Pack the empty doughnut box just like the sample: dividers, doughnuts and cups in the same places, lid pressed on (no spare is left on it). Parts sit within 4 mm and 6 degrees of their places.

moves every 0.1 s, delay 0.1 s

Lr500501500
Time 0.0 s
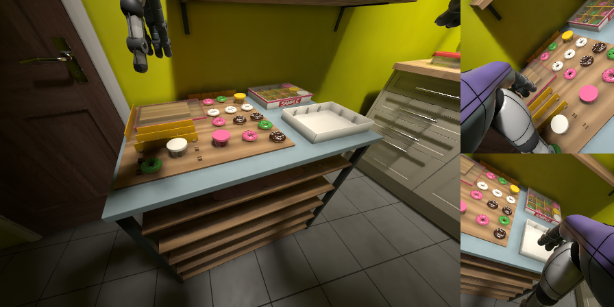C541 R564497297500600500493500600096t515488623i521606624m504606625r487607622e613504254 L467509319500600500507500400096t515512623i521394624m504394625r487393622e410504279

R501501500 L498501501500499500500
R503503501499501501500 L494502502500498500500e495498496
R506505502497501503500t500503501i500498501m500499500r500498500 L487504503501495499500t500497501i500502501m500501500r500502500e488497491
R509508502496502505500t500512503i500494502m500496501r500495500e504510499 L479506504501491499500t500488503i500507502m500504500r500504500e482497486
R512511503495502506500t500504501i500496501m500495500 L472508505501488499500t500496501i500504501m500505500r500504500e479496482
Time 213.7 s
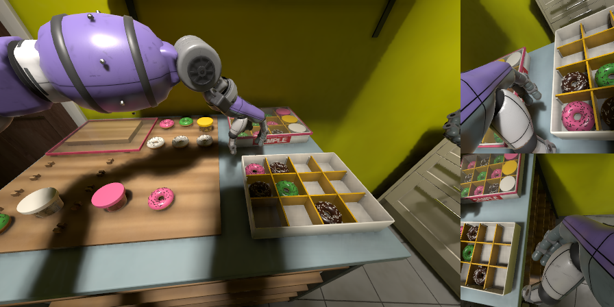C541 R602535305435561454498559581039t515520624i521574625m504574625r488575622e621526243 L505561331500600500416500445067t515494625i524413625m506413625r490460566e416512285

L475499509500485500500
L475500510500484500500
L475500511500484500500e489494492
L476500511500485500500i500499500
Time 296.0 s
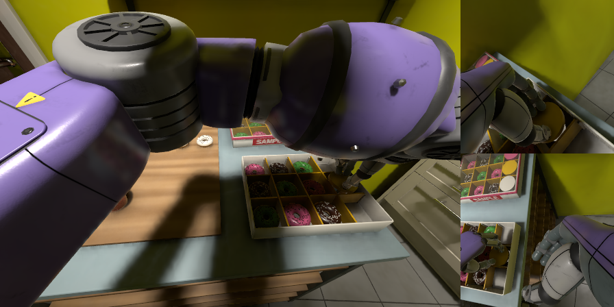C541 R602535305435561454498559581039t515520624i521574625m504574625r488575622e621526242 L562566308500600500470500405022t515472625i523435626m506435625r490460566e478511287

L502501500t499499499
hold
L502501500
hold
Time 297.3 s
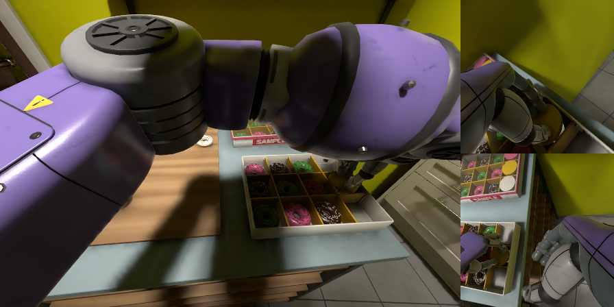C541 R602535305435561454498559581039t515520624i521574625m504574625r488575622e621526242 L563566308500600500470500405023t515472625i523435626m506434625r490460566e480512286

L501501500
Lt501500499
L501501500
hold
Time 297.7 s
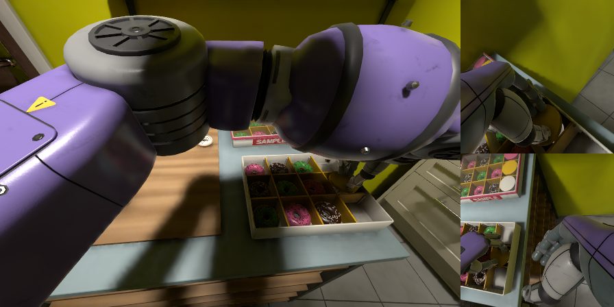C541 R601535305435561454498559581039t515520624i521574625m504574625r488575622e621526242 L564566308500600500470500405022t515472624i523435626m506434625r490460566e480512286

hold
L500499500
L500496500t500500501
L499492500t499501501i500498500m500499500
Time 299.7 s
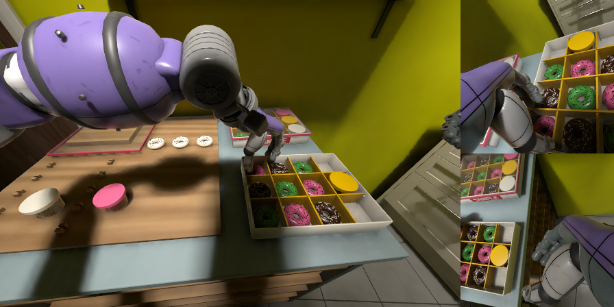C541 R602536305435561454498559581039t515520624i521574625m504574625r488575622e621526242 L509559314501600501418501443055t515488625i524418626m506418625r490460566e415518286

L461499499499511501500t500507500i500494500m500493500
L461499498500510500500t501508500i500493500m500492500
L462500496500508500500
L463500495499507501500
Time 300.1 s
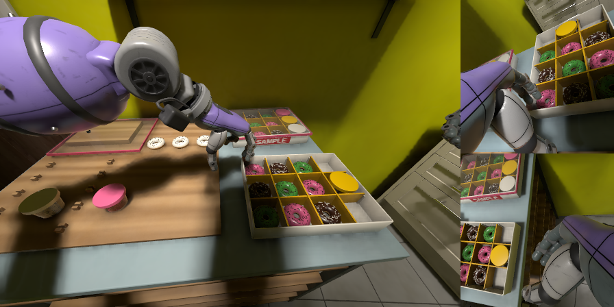C541 R602535305435561454498559581039t515520624i521574625m504574625r488575622e621526242 L493558313501600501410501456072t515496625i524410626m506410626r490460566e401521278

L464501494499507501500e475505479
L463502493500507500500
L463501492500507500500
L462501491499507501500
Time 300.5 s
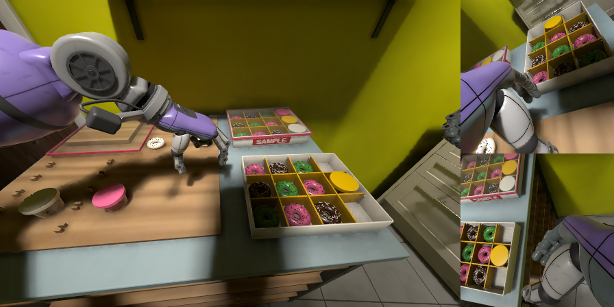C541 R602535305435561454498559581039t515520624i521574625m504574625r488575622e621526242 L477559310500600501406501465074t515498625i524409626m506409625r490460566e390524268

L462500491499507501500
L463499491499507500500
L462500491500508500500e482503473
L462501491500507500500
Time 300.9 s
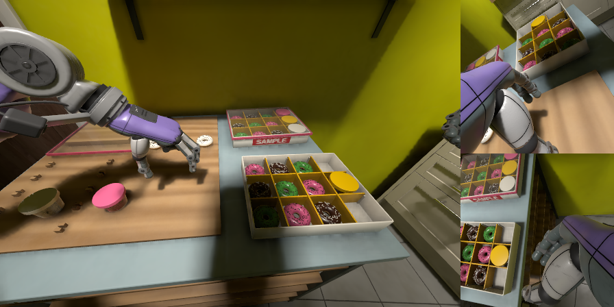C541 R602535305435561454498559581039t515520624i521574625m504574625r488575622e621526242 L461558306500600500403500476074t515498625i524409626m506409625r490460566e382526256

L462501490499507501500
L463500490499507501500
L464500490500507500500
L464501491500507500500
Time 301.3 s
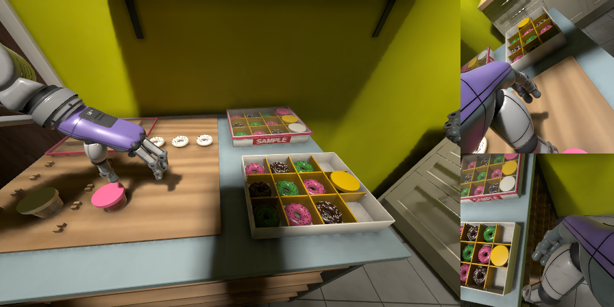C541 R602535305435561454498559581039t515520624i521574625m504574625r488575622e621526243 L445558301500600500401501486074t515498625i524409626m506409625r490460566e376528245

L468504492499506501500e493499481
L473507493499504501500
L481508495
L489507497
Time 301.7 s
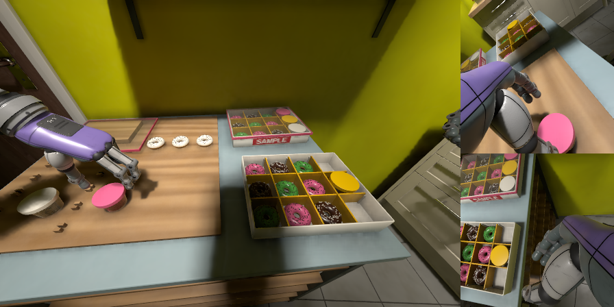C541 R602535305435561454498559581039t515520624i521574625m504574625r488575622e621526243 L434561298500600500400500492074t515498625i524409626m506409625r490460566e374528238

hold
L499501500
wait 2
L501501500m500501500r500500499
L501502500t500499500r500500498
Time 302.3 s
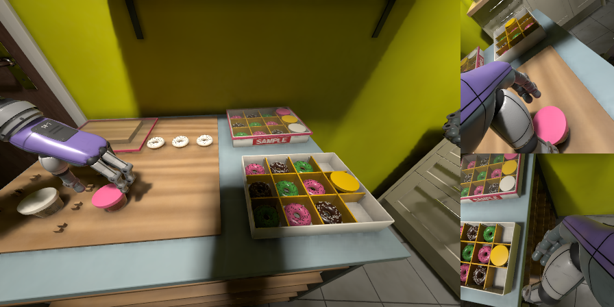C541 R602535305435561454498559581039t515520624i521574625m504574625r488575622e621526242 L432562298500600500400500492074t515498625i524409626m506409625r490460566e374529237

L501503499t500501500i500499500r500500499
L500504499t500499500m500501500r500500499
L500505499i500500499r500500499
L500506499i500501500
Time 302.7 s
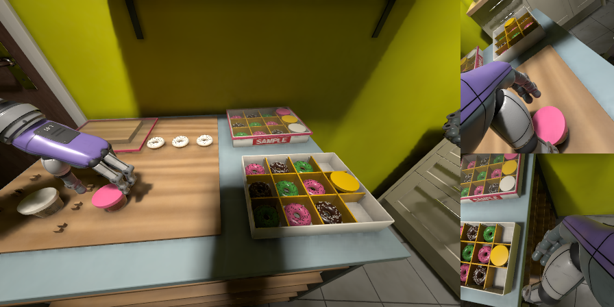C541 R602535305435561454498559581039t515520624i521574625m504574625r488575622e621526242 L433563298500600500400500492074t515498625i524409626m506410625r490460565e373529237

L500506500r500500499
L500505500r500500502
L500505500m500499500
L500506500
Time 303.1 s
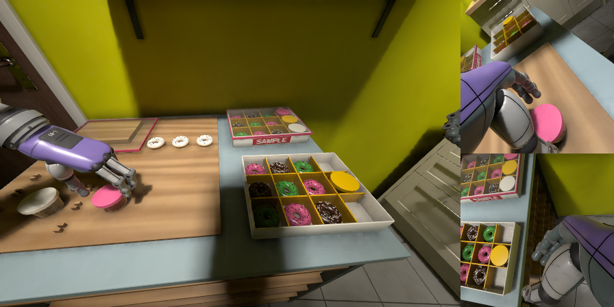C541 R602535305435561454498559581039t515520624i521574625m504574625r488575622e621526242 L433565297500600500400500492072t515497625i524409626m506410625r490460565e373529236

L500505500
L500504500
hold
L500501500
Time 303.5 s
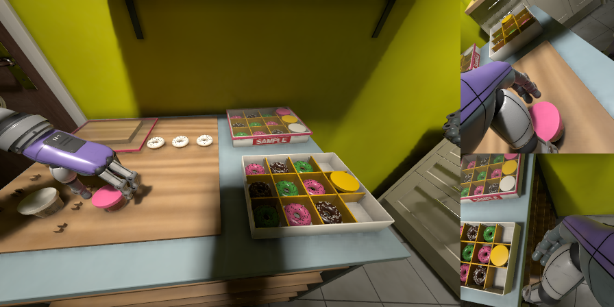C541 R602535305435561454498559581039t515520624i521574625m504574625r488575622e621526242 L433567297500600500400500492073t515497625i524410626m506409625r490460566e373530236

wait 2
Lt500496500i500504500m500505500
Lt500491500i500510500m500511500
Lt499490500i500510500m500511500
Lt499492500i500504500m500505500
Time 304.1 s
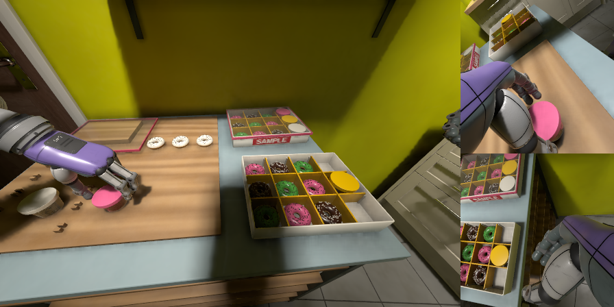C541 R602535305435561454498559581039t515520624i521574625m504574625r488575622e621526242 L433567297500600500400500492060t516491625i524416626m506417626r490460566e373530236

Lt500502500
Lt501498499i500501499m500503499r500500499
Lt501495499i500503499m500504499r500500497
hold
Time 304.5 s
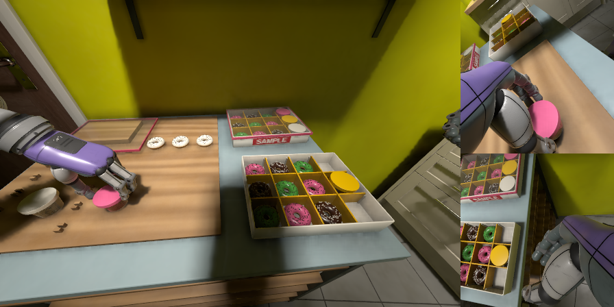C541 R602535305435561454498559581039t515520624i521574625m504574625r488575622e621526242 L433567297500600500400500492056t515490624i524419625m506419625r490459566e373530236

Lt500492500i500504500m500505500r500500497
Lr500500497
Lr500500497
Lm500505499r500500497
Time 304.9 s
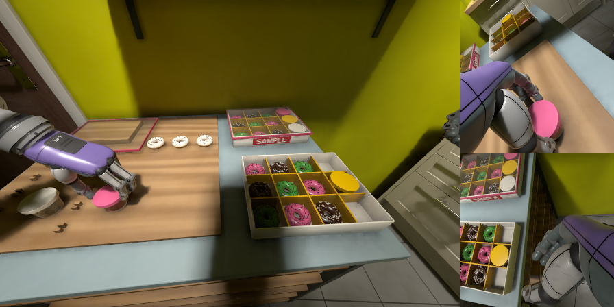C541 R602535305435561454498559581039t515520624i521574625m504574625r488575622e621526242 L433567297500600500400500492054t516489624i524420625m506420626r490459561e373530236

Lr500499497
L500499500
L500497499
L500492499
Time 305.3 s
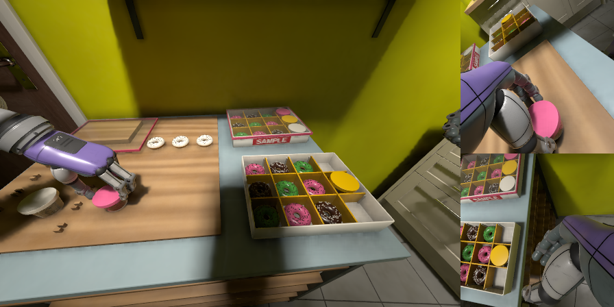C541 R602535305435561454498559581039t515520624i521574625m504574625r488575622e621526242 L433567297500600500400500492054t516489625i524420625m506420626r490459558e373530236

L500487500
L503482501r500499499
L507478502
L513481503
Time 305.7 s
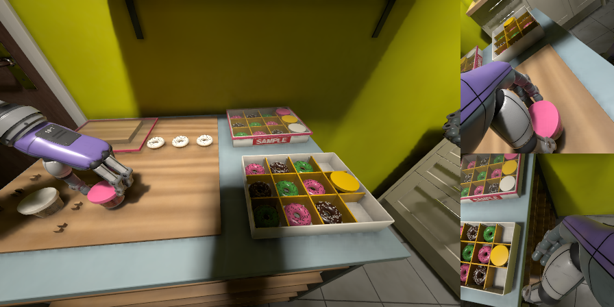C541 R602535305435561454498559581039t515520624i521574625m504574625r488575622e621526243 L434561297500600500400500492054t516489625i524420625m506420626r490458557e374528238

L520488504
L526496505
L528499506e507495518
L529500506
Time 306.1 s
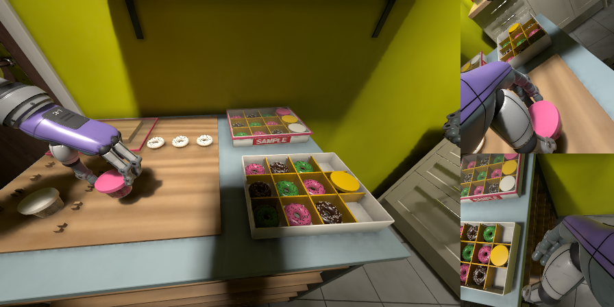C541 R601535305435561454498559581039t515520624i521574625m504574625r488575622e621525242 L443557299500600500400500492054t516489625i524420625m506420626r490457557e377527246

L529499506
L529500505
L528500505501500499500
L528501505
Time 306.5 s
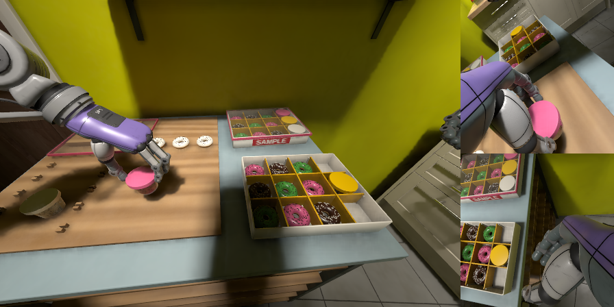C541 R601536305435561454498559581039t515520624i521574625m504574625r488575622e621526242 L455558302499600499400499492054t516489625i524420625m506420626r490457557e381527254

L529500505
L530500506e515495522
L530499507
L530499506
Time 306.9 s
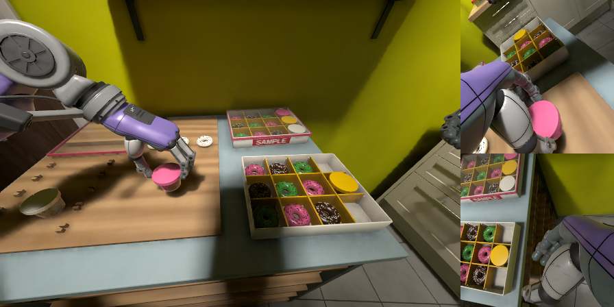C541 R601536305435561454498559581039t515520624i521574625m504574625r488575622e621526242 L467558305500600500400500492054t516489625i524420625m506420626r490457557e387526264

L529499506
L528499506
L528499506e519494519
L528499506
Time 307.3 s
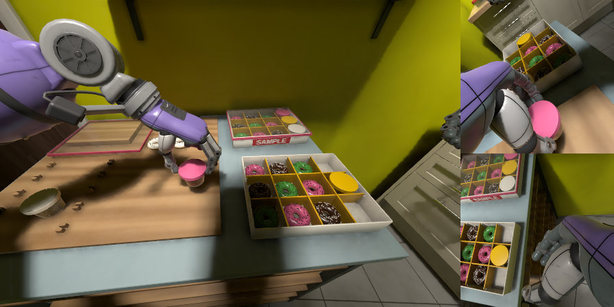C541 R601536305435561454498559581039t515520624i521574625m504574625r488575622e621526242 L480557307500600500400500492054t516489625i524420625m506420626r490457557e395524272

L528499507
L528499507
L529499507
L529499506500501500500
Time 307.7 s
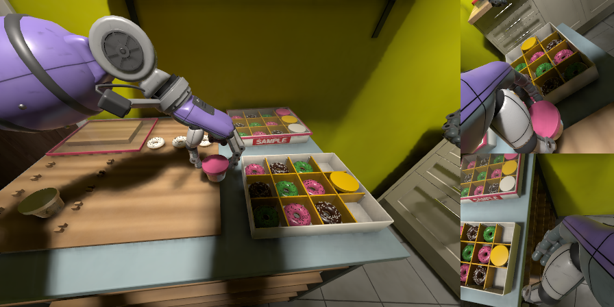C541 R601535305435561454498559581039t515520624i521574625m504574625r488575622e621526242 L492556310500600500400500492054t516489625i524420625m506420626r490457557e404523280

L529499506e523494514
L528500506
L528500505
L528501505
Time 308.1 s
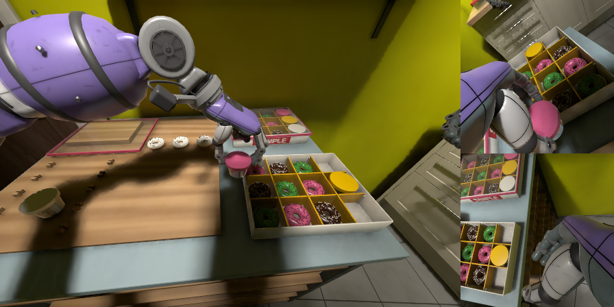C541 R601536305435561454498559581039t515520624i521574625m504574625r488575622e621526242 L504557313500600500400500493054t516489625i524420625m506420626r490457557e414521286

L529500506
L528500506
L528500505e525495508
L528500505
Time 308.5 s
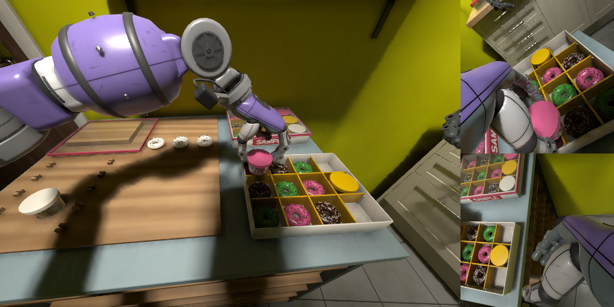C541 R601536305435561454498559581039t515520624i521574625m504574625r488575622e621526242 L516557315500600499400500493054t516489625i524420625m506420626r490457557e426520291

L528499505
L529500506
L529500506
L529500505
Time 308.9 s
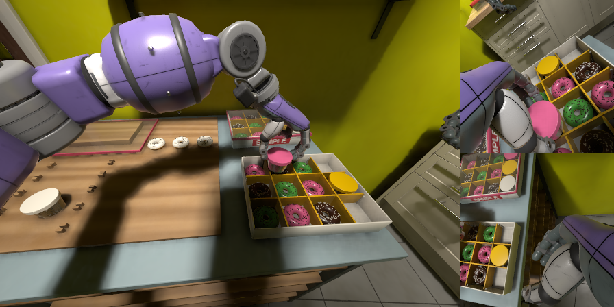C541 R601536305435561454498559581039t515520624i521574625m504574625r488575622e621526242 L529557318500600499400500493054t516489625i524420625m506420626r490457557e438520293

L528499504e528496503
L528499505
L528500506501500500500
L529499505e530495498
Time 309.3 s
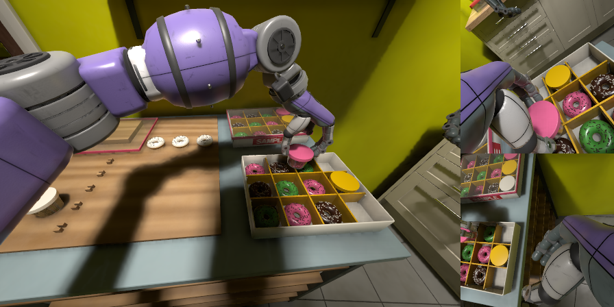C541 R602535305435561454498558581039t515520624i521574625m504574625r488575622e621526242 L541556319500600499400500493054t516489625i524420625m506420626r490457557e450518294

L529500506e531490496
L530499506
L528500506
L527501506
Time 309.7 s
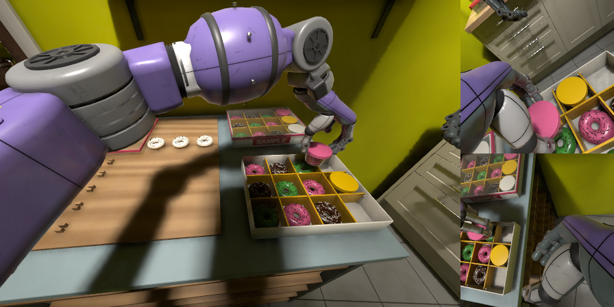C541 R601535305435561454498559581039t515520624i521574625m504574625r488575622e621526242 L553556322499600500400499493054t516489625i524420625m506420626r490457557e465517292

L525506505501501499500
L518510503
L509514502
L502514502
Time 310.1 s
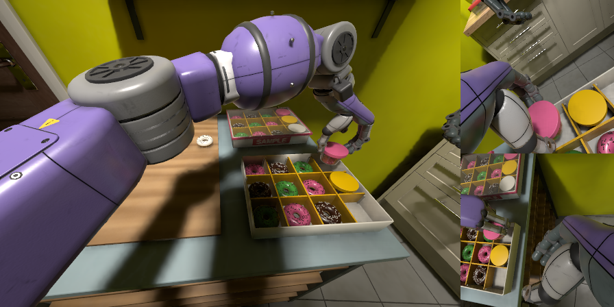C541 R601535305435561454498559581039t515520624i521574625m504574625r488575622e621526242 L562559324500600500400500494054t516489625i524420625m506420626r490457557e474520290

L500511501e499502501
L500505500
hold
hold
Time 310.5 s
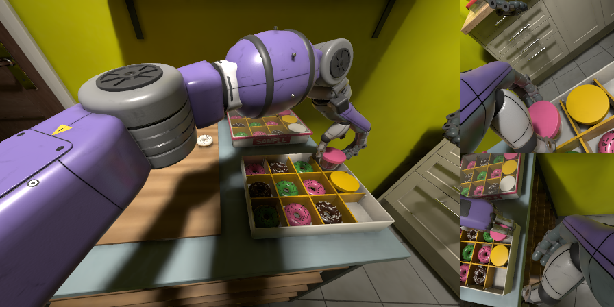C541 R602535305435561454498559581039t515520624i521574625m504574625r488575622e621526242 L562563324500600501400500494054t516489625i524420625m506420626r490457557e473520290

L500500500
hold
L500501500t500494500m500504499
L500502499t500495500i499502500r500501501
L500503499t500496500m500503499r500501502
L500504499i500501500r500501503
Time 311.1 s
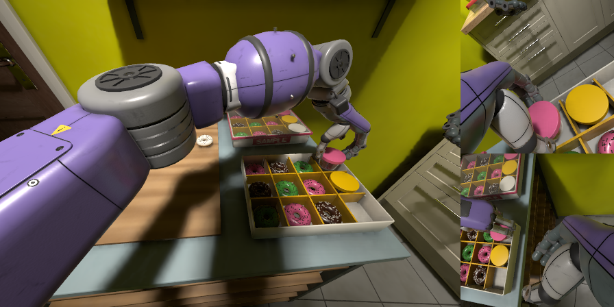C541 R601535305435561454498559581039t515520624i521574625m504574625r488575622e621526242 L562563324500600501400500494054t515490625i523421625m506421625r490458558e473521290

L500504499t500496500i500501500
L499503500t500497500m500502500r500500502
L499503500r500500502
L500503500
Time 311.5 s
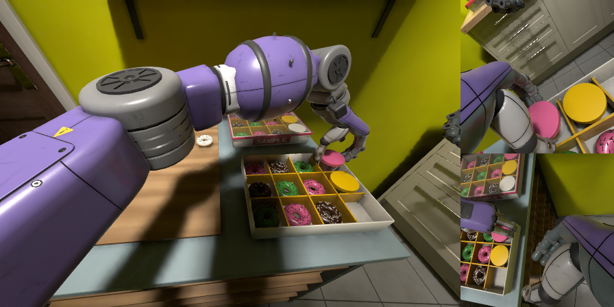C541 R601535305435561454498559581039t515520624i521574625m504574625r488575622e621526243 L562565324500600501400500494055t515490625i524420625m506420625r490459561e473521291

L500503499r500501502
hold
L500500500
hold
